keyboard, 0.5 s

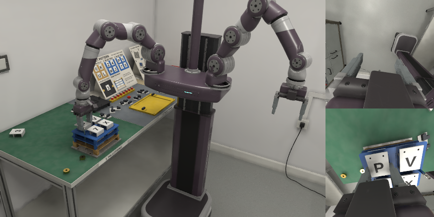R -365 694 1228, 0 100 0, 48 0 88, 52. L 538 494 1032, 0 100 0, -88 0 48, 94. Base. Camera 817, 2 43 90, 100 -4 0

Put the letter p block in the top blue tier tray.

R> f4 w1 x10
